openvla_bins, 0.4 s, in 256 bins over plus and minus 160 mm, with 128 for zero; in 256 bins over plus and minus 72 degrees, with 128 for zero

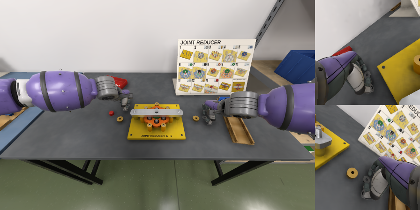R 238 65 523, 0 71 70, 0 -70 71, 15, tips 17 26 107, 18 67 108, 7 45 64, -10 42 57. L -165 7 583, 0 71 70, -1 70 -71, 13, tips 17 -27 107, 18 -67 107, 6 -44 67, -10 -42 60. Base. Head 0 45. Camera 413, 0 -71 -71

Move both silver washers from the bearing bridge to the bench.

128 128 128 128 128 128 55 128 129 127 128 128 128 127 128 132 128 127 132 128 128 128 128 128 128 57 127 130 128 127 123 128 128 128 134 128 129 132 128 128 128 128 128
